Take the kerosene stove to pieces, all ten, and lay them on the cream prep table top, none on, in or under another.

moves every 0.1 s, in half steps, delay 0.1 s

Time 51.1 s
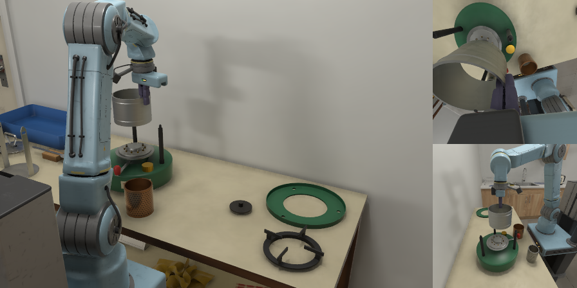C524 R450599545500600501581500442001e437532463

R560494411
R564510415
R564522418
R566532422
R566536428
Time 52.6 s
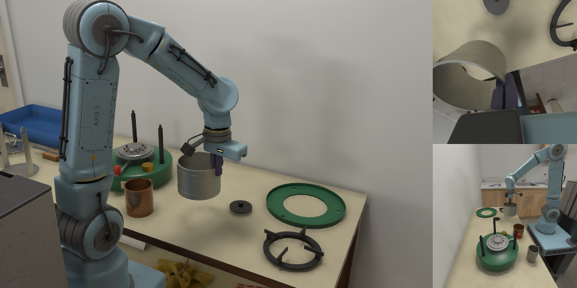C524 R502629489500600501581501442001e446531452

R560572455
R556574459
R543566471
R527552482
R512534492
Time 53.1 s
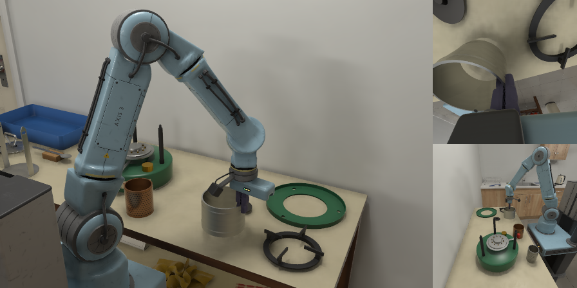C524 R517648477500600501581501442001e463537462

R504516498
R500504500
hold
hold
R496500502500500500514
R492498503500500500513
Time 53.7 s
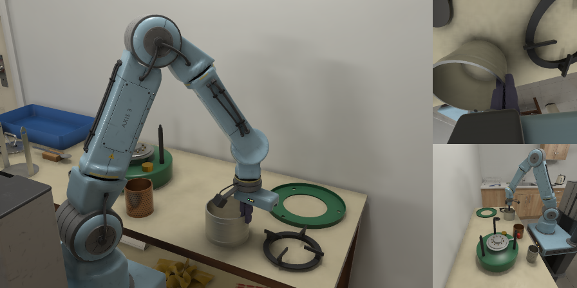C524 R519653476500600500581500442001e467539464

hold
R499500501
hold
hold
hold
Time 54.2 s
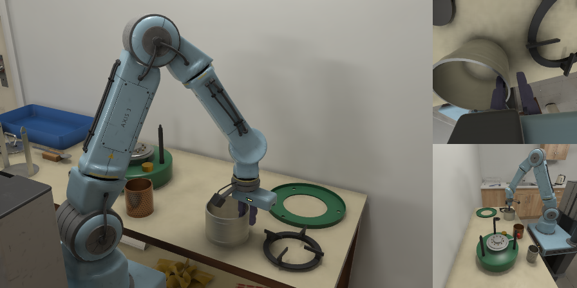C524 R518652477500600500581500442019e467539464

hold
R500480500
R497458503500502500500
R487444515500516500500
R477440531500534500500
R468438547500554500500
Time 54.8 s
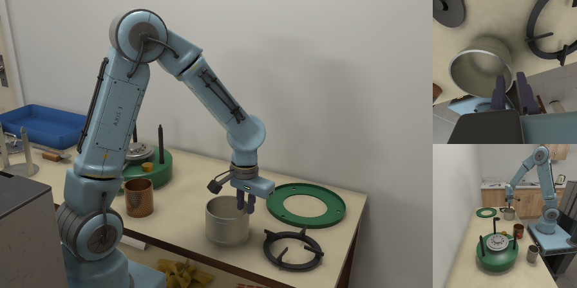C524 R516643479500600501576500435019e461536461

R463440555499568501504
R460448558499574501500
R459456557500576500500
R457462556501576501500
R457466556501576501500
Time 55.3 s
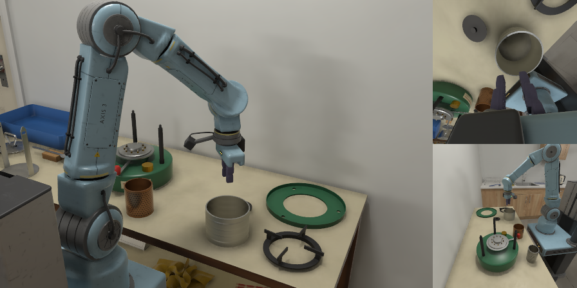C524 R504627495500600500514500401023e447532457

R457472553500574500500
R456474554500576500500
R456476557501578501500
R457480559501578501504
R456482560500578500500
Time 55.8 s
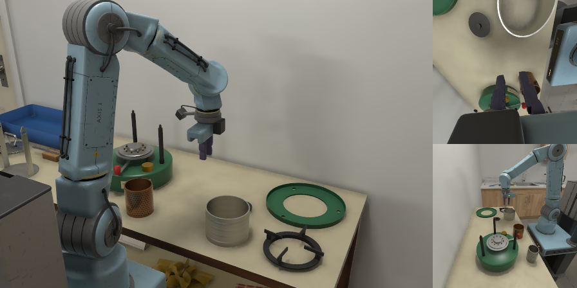C524 R493621509501600500451501413023e443531457

R453482560500580500500
R453482560501578501500
R453484563501580501500
R452486564500582500500
R449488567500580500500
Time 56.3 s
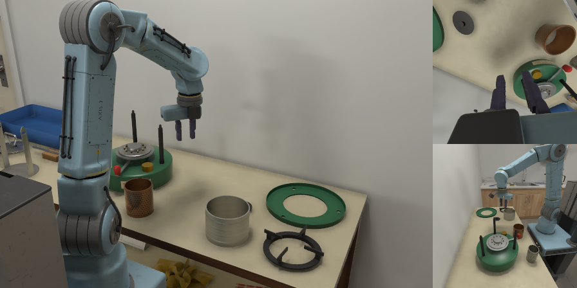C524 R479616527501600500403500477027e439533464

R447490573501580501503
R443492580501576501503
R440494581500564500503
R444496573500544500495
R456498557501522499500
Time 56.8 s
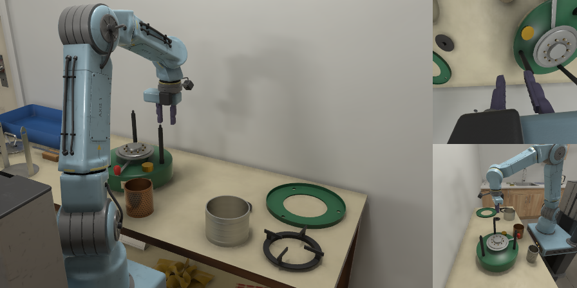C524 R465614546500600499407500536028e434536475

R472500537
R485500519501500501500
R496500507
hold
hold
R500516503
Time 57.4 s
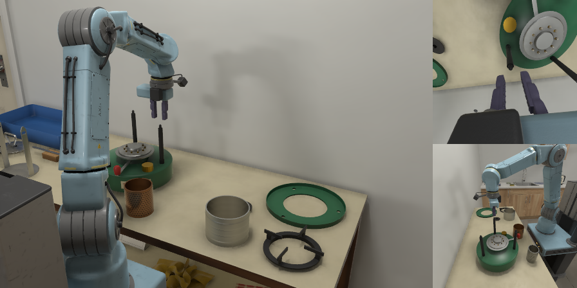C524 R460614553500600500409500541025e432538481

R499532504500500500503
R497548503
R499554501500500500496
R500548500
R497534500500500500490
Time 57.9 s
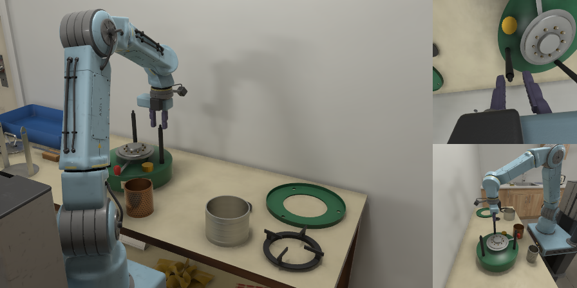C524 R459624554500600500409500541023e431540486

R494522500
R492514503
hold
R493504502
R494502503500500500483
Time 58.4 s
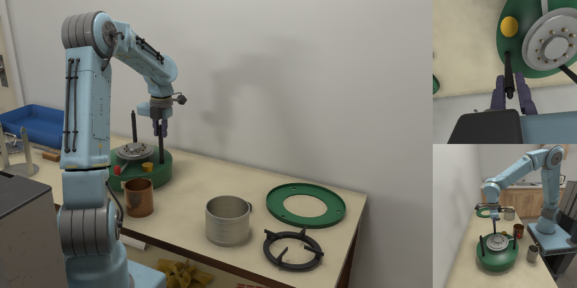C524 R459629554500600500409500541016e431541487

hold
hold
hold
hold
R496502502
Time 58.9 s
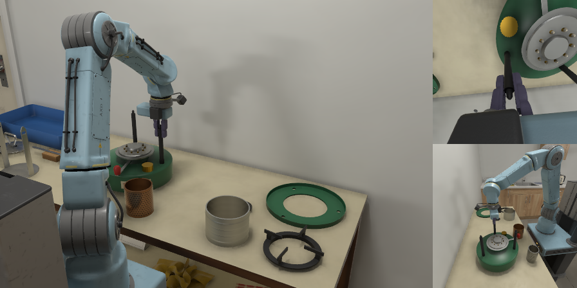C524 R459629554500600500409501541012e431541487

hold
hold
R496502504500464500500
R497502506500428500500
R496502507500404500500
R496502507500392500500
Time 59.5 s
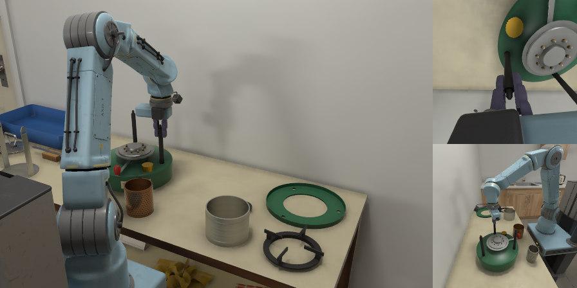C524 R459629555500600500400500508012e433541487

R496504507500388500500
R495504506500388500500
R495504506500390500500
R495504506500390500500
R496504504500390500500
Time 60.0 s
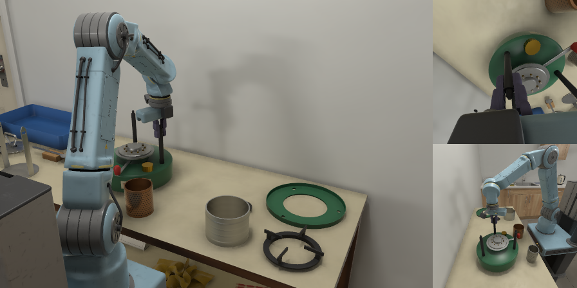C524 R458629556500600500442500418012e439541486

R494504503500388500500
R494504503500388500500
R494504503500388500500
R497504503500392500500
R497504503500392500500
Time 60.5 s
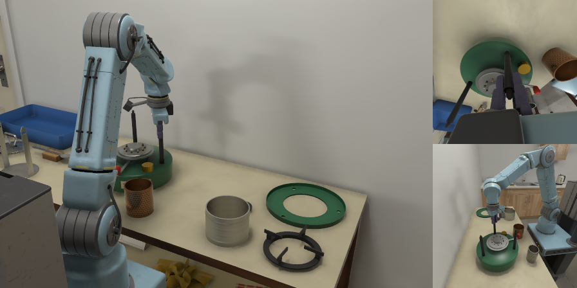C524 R456629556500600500540500408012e444541484

R497504500500390500500
R497504500500390500500
R497504500500392500500
R499504499500392500500
R497504497500392500500
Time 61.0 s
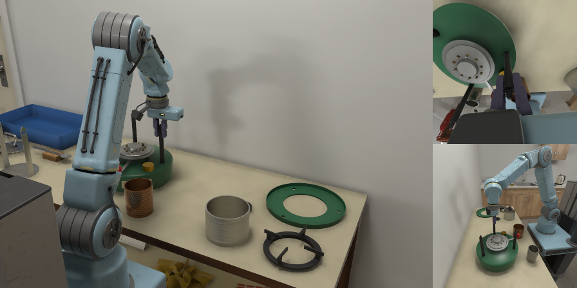C524 R456628555500600500597500475012e448540483

R497504497500390500500
R499502499500390500500
R499502499500392500500e529504494
R497504500500392500500
R499504499500390500500
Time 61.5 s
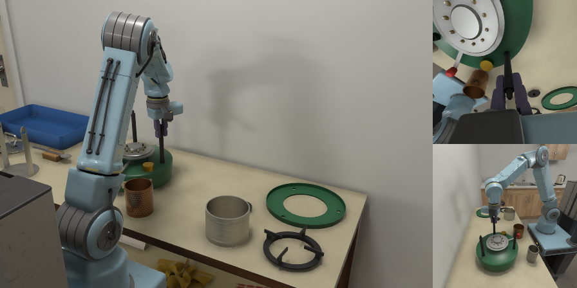C524 R457628554500600500573500568012e454541481

R499504499500390500500
R499504501500392500500
R499504501500390500500
R499504501500390500500
R497504503500392500500
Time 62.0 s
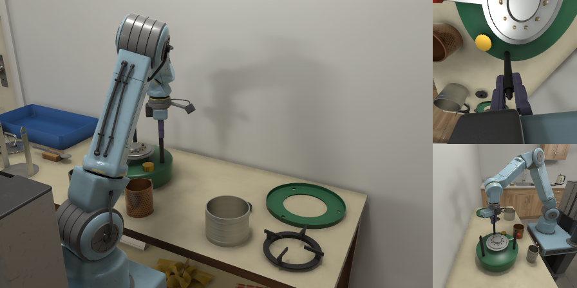C524 R458628554500600500471500596012e462543480

R497504503500392500500
R497504503500398500500
R497504503500408500500
R496504502500440500500
R494504500500474500500
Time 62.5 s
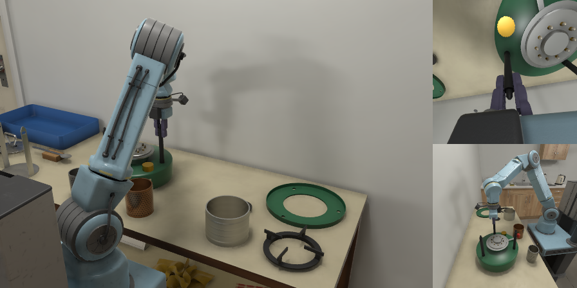C524 R459628555500600500407500536012e469545480

hold
hold
R500504497500500500514
R504506496500506500511
R503504494500534500500
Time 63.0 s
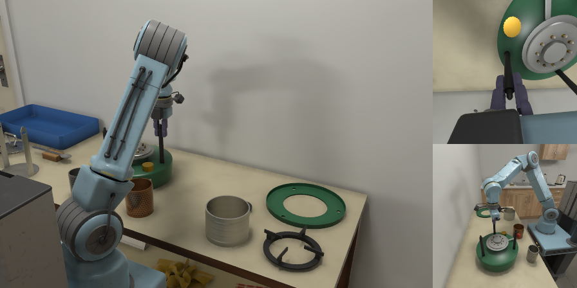C524 R459629554500600500405500531021e469545480

R500500492500566500500
R494498492500588500500
R493500493500602500500
R493500496500606500500
R491500495500606500500
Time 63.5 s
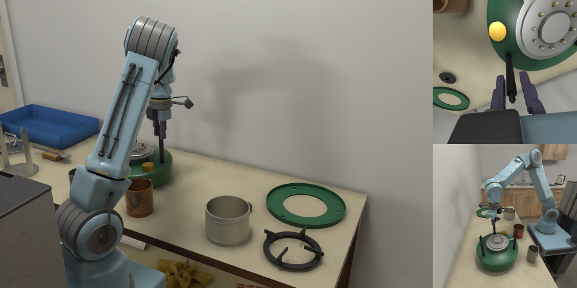C524 R458629553500600500451500587023e462542479

R491500498500606500500
R489500501500606500500
R490500502500608500500
R490500505501606499500
R492500506500606500500
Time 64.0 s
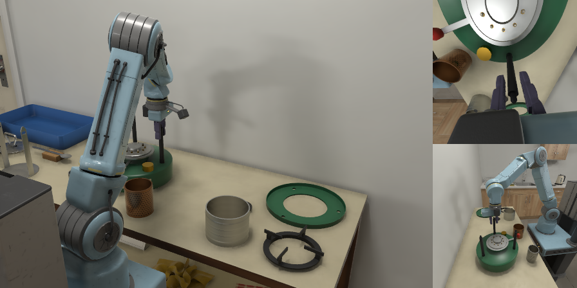C524 R456629553499600500547500588023e454540480

R492500509500606500500
R495500509499606499500
R496500510499608499500
R499500513500606500500
R501500511500606500500
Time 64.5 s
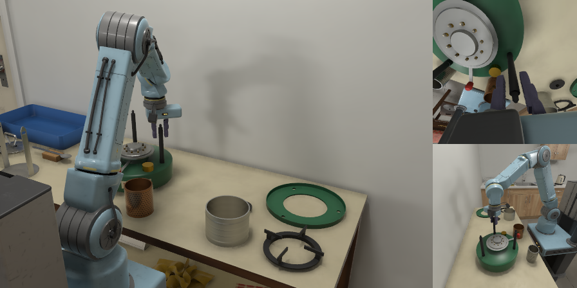C524 R454629555500600500600500507023e448540483

R502500510500606500500
R503500508500608500500
R507500507500610500500
R509500505500610500500
R510500504500612500500e490502508
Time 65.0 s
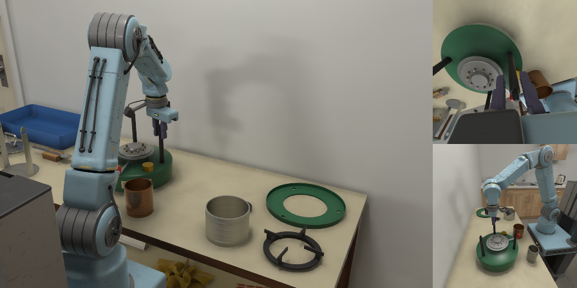C524 R455629557500600500558500419023e443541485

R510500504500612500500
R511502502500612500500
R510502498500612500500
R510500495500610500500
R511500494500612500500
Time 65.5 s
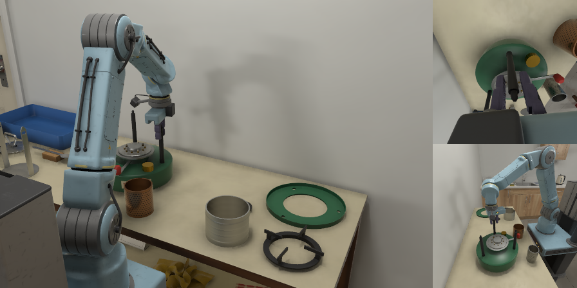C524 R458629557500600500457500410023e439541487

R508500491500612500500
R507500490501610501500
R504500490501610501500
R501502490500608500500
R500502492500596500500
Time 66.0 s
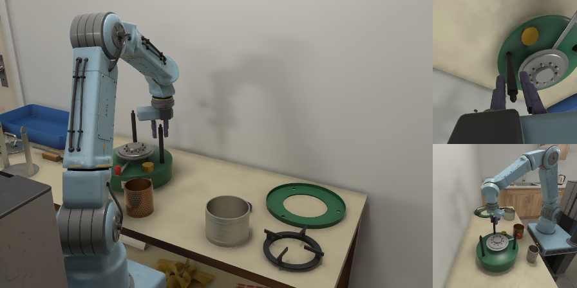C524 R460629555500600500400500491023e433541487

R497500492500584500492
R494500497500552500500
R490500502500518500478
hold
hold
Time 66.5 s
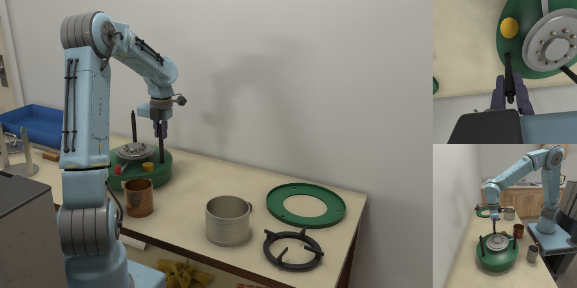C524 R459629554500600500409500541013e430541487

hold
R497500503500496500500
R497500503500468500500
R497500506500434500500
R497500506500410500500
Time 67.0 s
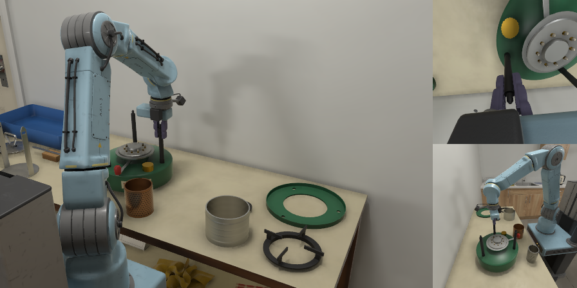C524 R459629554500600500405500532012e431541487

R498500509500398500500
R496498507500390500500
R495498509500388500500
R493498507500386500500
R492498506500386500500
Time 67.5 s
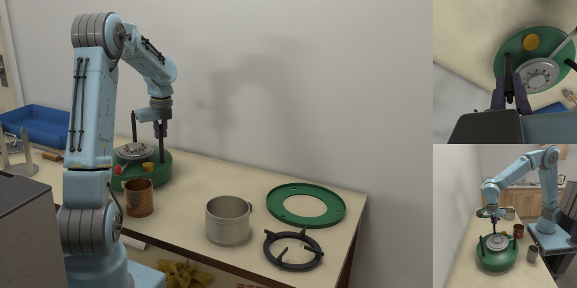C524 R458629556500600500424500435012e437541487

R490498505500386500500
R492498503500386500500
R490498502500386500500
R492498500500388500500
R492498500500390500500
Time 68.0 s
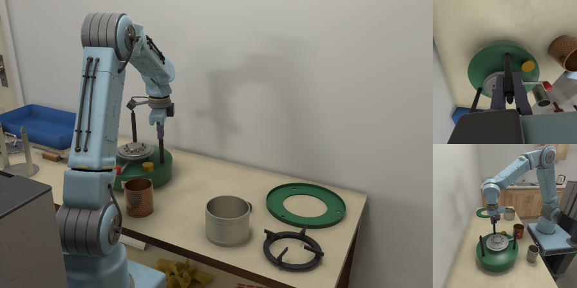C524 R457629556500600500519500402012e443541485

R493498499500390500500
R493498499500390500500
R494498497500390500500
R494498497500392500500e525500490
R496498496500390500500
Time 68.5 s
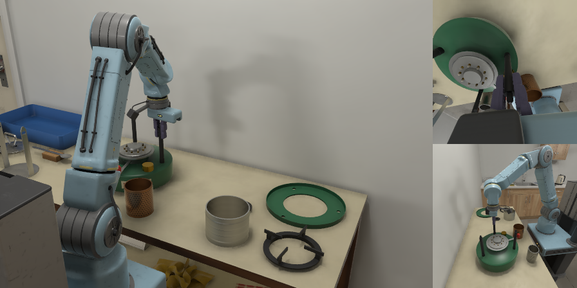C524 R456629556500600500589500454012e446541484

R496496496500390500500
R498496496500390500500
R498496496500390500500
R500496497500390500500
R500496497500390500500
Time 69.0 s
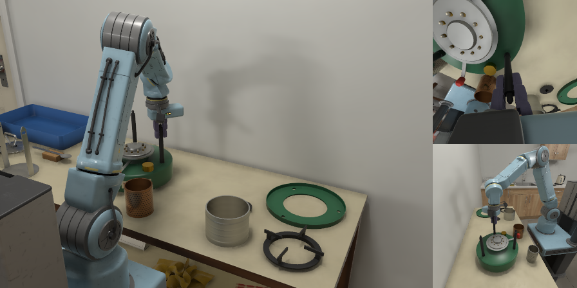C524 R456629554500600500581500559012e454541481

R501496499500390500500
R501496499500390500500
R503496500500390500500
R501496501500392500500
R503496503500390500500
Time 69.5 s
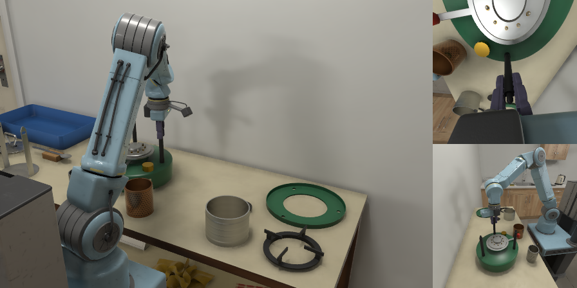C524 R457629553500600500503500600012e459542480

R502496504500390500500
R502496504500390500500
R500496506500398500500
R500496506500406500500
R499496504500434500500e526512502
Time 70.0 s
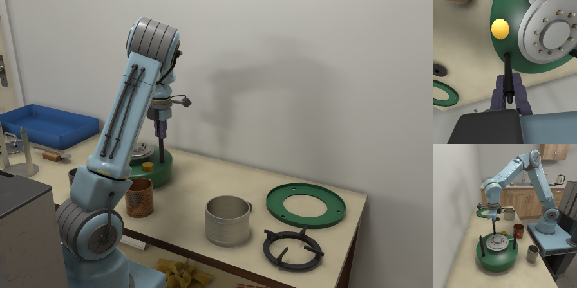C524 R458629554500600500414501550012e468545480

R497496503500470500500
hold
hold
R503496500500498500515
R507498498500504500511
